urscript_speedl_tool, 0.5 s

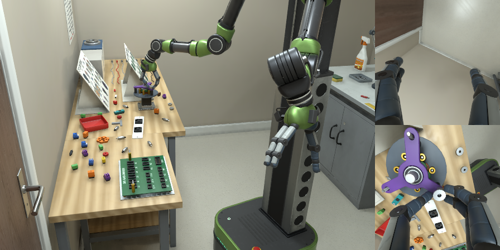R -202 704 1974, 7 100 -1, 99 -7 -13, 21, tips 0 -18 145, 12 21 147, -12 19 147. L 264 470 763, -15 88 -46, 87 33 35, 126, tips 0 75 145, 12 -74 147, -12 -74 147. Base. Camera 1654, 0 43 90, 100 -1 0

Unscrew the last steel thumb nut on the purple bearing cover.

speedl(in_tool([-0.001, 0.001, -0.001, 0.00, 0.00, -0.04]), a=5) # right
rq_move(249) # right
set_thumb([0.000, 0.013, -0.004]) # right
set_index([0.000, -0.014, -0.002]) # right
set_middle([0.000, -0.010, -0.003]) # right
speedl(in_tool([0.000, 0.000, 0.000, 0.00, 0.00, 0.00]), a=5) # left
rq_move(0) # left
set_thumb([0.000, 0.000, 0.000]) # left
set_index([0.000, 0.000, 0.000]) # left
set_middle([0.000, 0.000, 0.000]) # left
set_base([0.000, 0.000, 0.000])
